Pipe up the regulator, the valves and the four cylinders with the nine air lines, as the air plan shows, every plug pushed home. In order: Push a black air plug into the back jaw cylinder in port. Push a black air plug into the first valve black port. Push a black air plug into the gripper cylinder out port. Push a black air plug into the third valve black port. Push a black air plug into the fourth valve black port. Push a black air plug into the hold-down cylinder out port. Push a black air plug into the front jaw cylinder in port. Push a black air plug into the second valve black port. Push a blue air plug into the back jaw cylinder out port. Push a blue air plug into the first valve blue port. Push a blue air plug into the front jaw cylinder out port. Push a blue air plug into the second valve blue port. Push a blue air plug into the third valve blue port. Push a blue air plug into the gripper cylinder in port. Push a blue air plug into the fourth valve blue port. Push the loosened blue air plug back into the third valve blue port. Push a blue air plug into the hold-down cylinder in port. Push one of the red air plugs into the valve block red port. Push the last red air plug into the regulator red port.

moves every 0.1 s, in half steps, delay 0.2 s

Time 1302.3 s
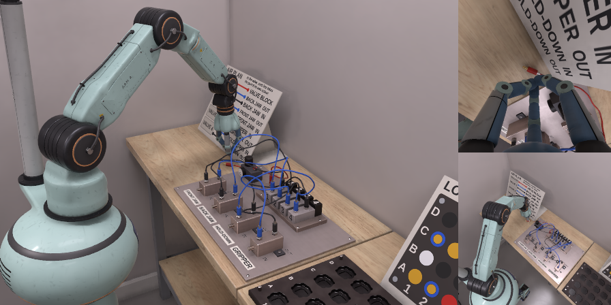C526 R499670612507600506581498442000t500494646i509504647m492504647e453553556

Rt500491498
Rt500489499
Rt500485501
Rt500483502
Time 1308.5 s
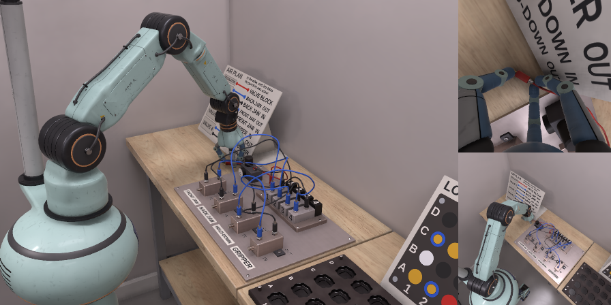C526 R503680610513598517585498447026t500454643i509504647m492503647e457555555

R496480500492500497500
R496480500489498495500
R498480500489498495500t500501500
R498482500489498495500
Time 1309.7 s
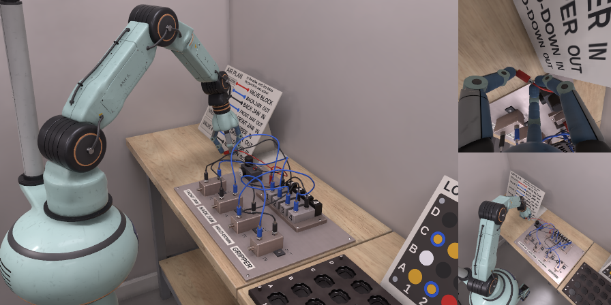C526 R501668609521598497585480452025t500457647i509504647m492503647e449551557

hold
hold
hold
Rt500515501i498500500m501501500
Rt500514501
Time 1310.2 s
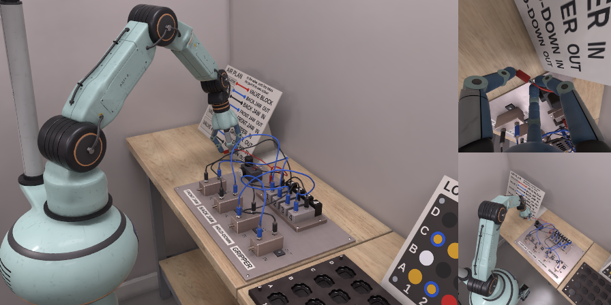C526 R501668609521598496585480452025t500457647i509504647m492503647e449551557

Rt500513501
Rt500515499
Rt500510499
hold
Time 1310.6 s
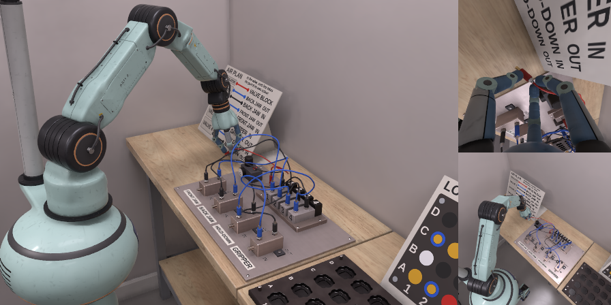C526 R501668609521598496585480452013t500476647i509505648m492504647e449551557

hold
Rt500501499
hold
hold
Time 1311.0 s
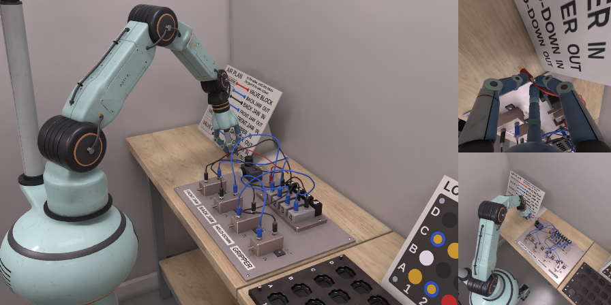C526 R501668609521598496585480452010t500479647i509505648m492504647e449551557

Rt500499500
hold
hold
R498498500500500498500
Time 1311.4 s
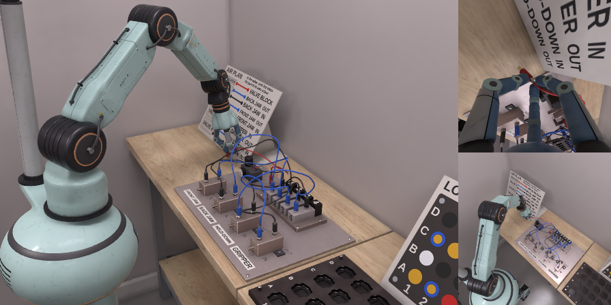C526 R501668609521598496585480452010t500479646i509505648m492504647e449551557

R498496500498498496500
R496492498498498496500
R496488496497496494500
R495484494497494492500
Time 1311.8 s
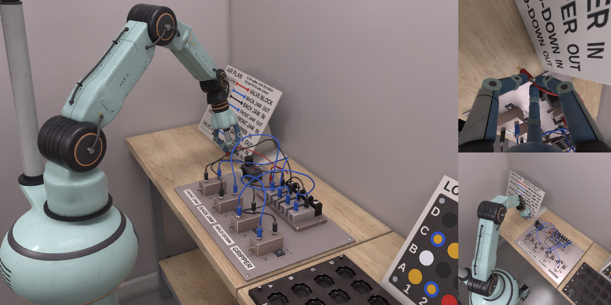C526 R500667609524597495585477453011t500479646i509505648m492504647e448550557

R495480492497494490500
R495476491494494487500
R497476488492492485500
R496478486492492487500
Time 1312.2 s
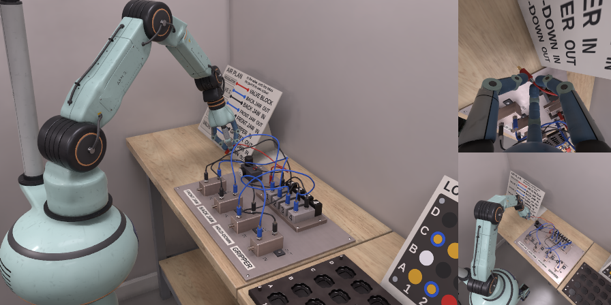C526 R500663607531595494585470457011t500479646i509505648m492504647e445546556

R496480486494492487500
R498482486494492485500
R500484486494492485500
R504484485494492487500
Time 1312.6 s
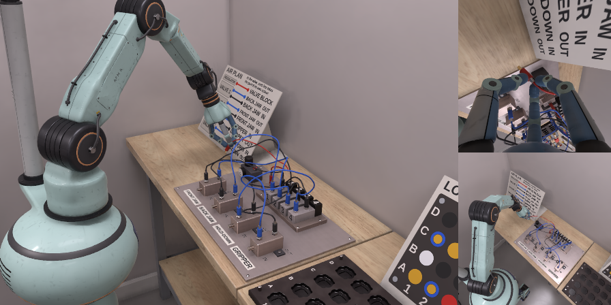C526 R499658604541591492584459464011t500479646i509505648m492504647e441543554

R504486485492492487500
R506486481492492485500
R510484481494492485500
R511486477494492487500
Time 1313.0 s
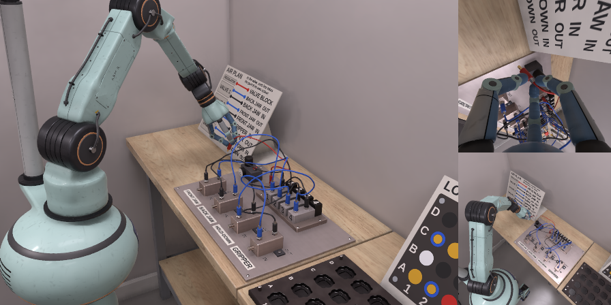C526 R501655601551585491581449471011t500479646i509505648m492504647e439540553

R511490477494494487500
R513492476494494487500
R514494478494492487500
R513496476494492487500
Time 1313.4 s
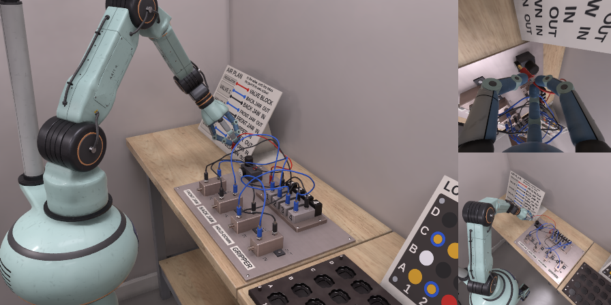C526 R504652596560580491577440478011t500479646i509505648m492504647e438538551

R513498476494492487500
R514500478494494487500
R516502480495494489500
R520502482495494491500
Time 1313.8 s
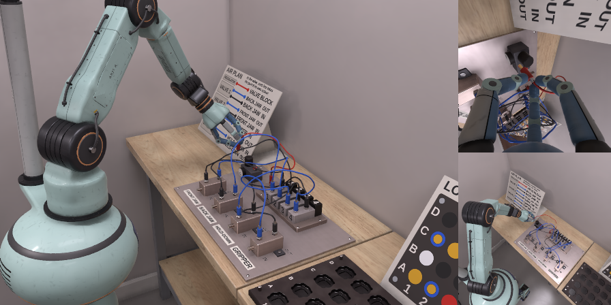C526 R507651591568573492571432485011t500479646i509505648m492504647e438537550

R522504481497496492500
R522506481497496492500
R522506483497496492500
R523506485497494490500
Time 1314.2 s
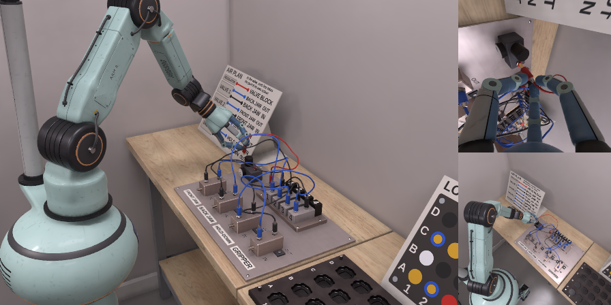C526 R512652587573568492567427489011t500479646i509505648m492504647e440538549

R523508485497494490500
R519512488497496490500
R515514494497496492500
R510514497
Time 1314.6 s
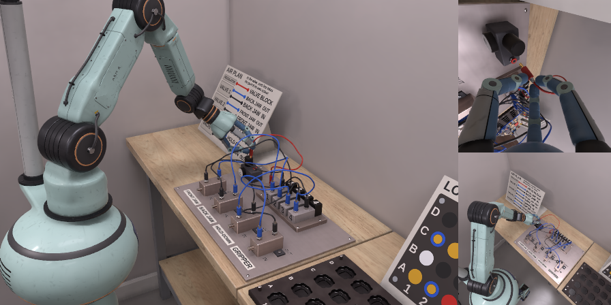C526 R517654584577563493563422493011t500479646i509505648m492504647e443540550

R504514498498498496500
R502510496
R502506498
hold
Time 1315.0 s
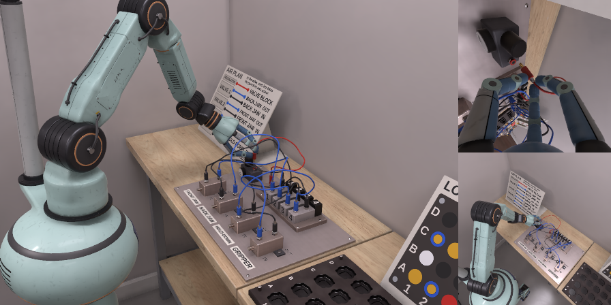C526 R518657583579561494561421496011t500479646i509505648m492504647e445543552

hold
R500500500
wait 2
R500500500498500500500
R500500500494500501500
R500502500492500499500
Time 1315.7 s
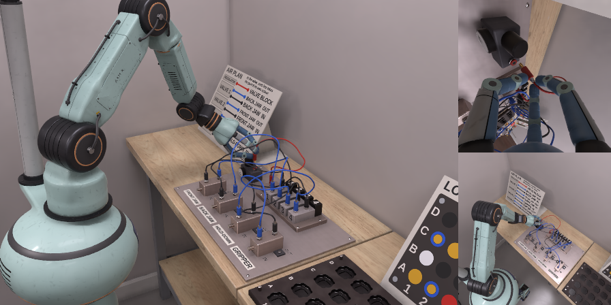C526 R518657583579561493561421496011t500479646i509505648m492504647e445543552

R498502500490500499500
R498504500488500501500
R498504500488500501500
R500504500488500499500
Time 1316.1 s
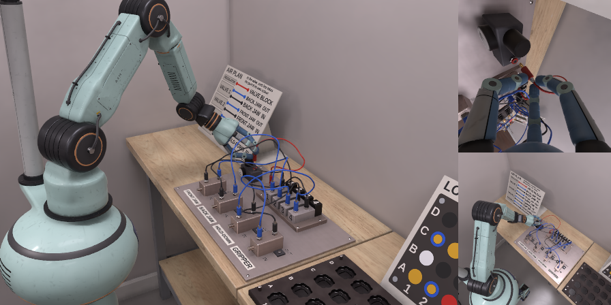C526 R518657583579560489561421502011t500479646i509505648m492504647e445544554

R500506502490500499500
R500506500
R500506500498500500500
hold
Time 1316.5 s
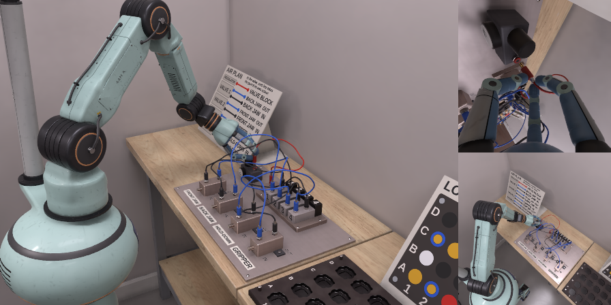C526 R518659583579559485561421507011t500479646i509505648m492504647e445546555

hold
R500500500
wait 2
R500502500
R502504500
R502504500
R502504500
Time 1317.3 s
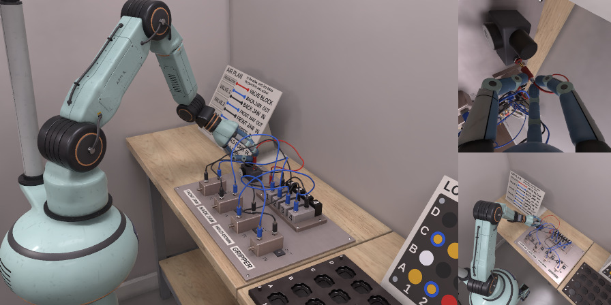C526 R518659583579559485561421508011t500479646i509505648m492504647e446547556

hold
hold
hold
hold
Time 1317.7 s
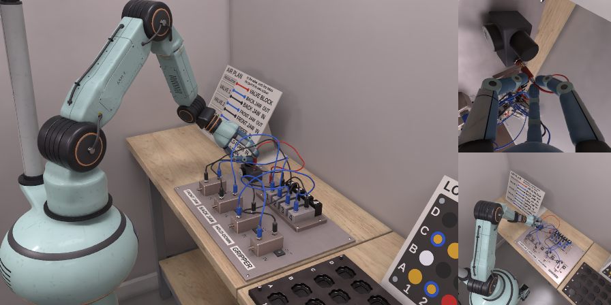C526 R518660583579559485561421508011t500479646i509505648m492504647e446547556

hold
R500500498
hold
R502502498
R500504500
R500504500
R500504500
hold
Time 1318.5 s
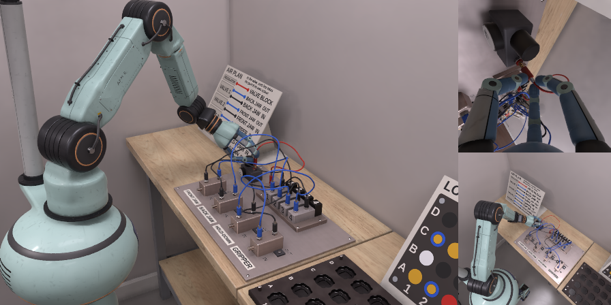C526 R518661583579559485561421508011t500479646i509505648m492504647e446548556

R500502500t500501501
Rt500502501
Rt500503501
Rt500503500
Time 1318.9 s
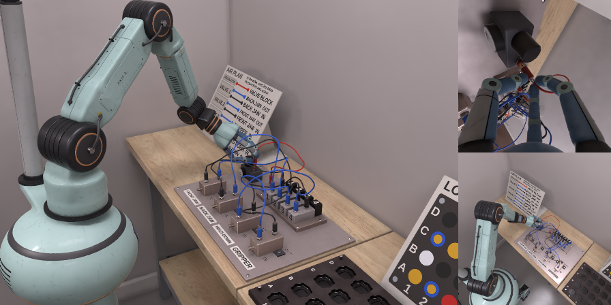C526 R518661583579559485561421508011t500479647i509505648m492504647e446548556

Rt500502499
Rt500502498
Rt500501497
Rt500500497
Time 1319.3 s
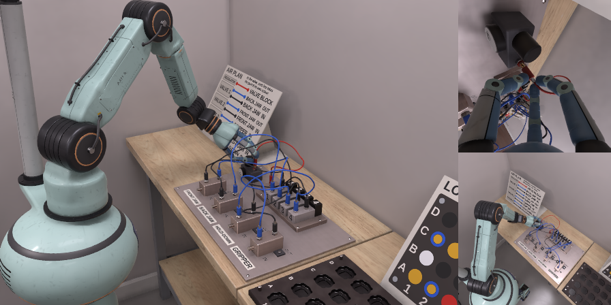C526 R518661583579559485561421508011t500480647i509506648m492505647e446548556

Rt500500497
Rt500499499
Rt500499502
hold
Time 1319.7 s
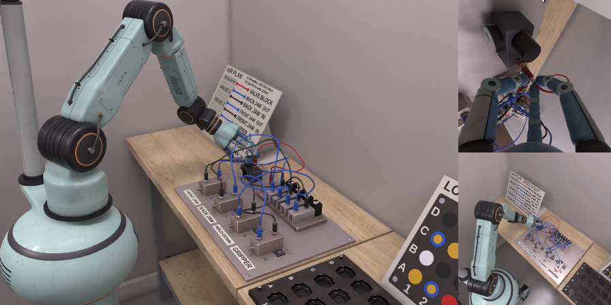C526 R518661583579559485561421508011t500479645i509505648m492505647e446548556

hold
R500502500t500500501
R500504500
R500506502t500501501
R500506502
R500506500t500502501
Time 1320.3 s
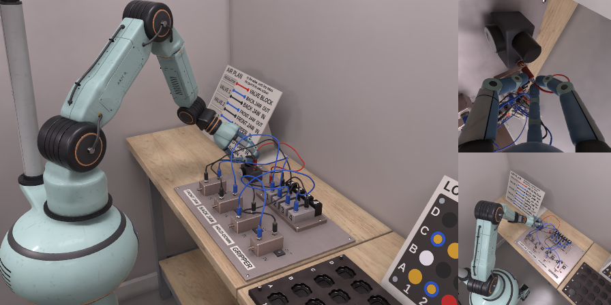C526 R518662583579559485561421508011t500479647i509506648m492505647e446548557

R502506500i497496497
Rt500501499i495494496
R502504500t500499498i494491495
Ri493489494
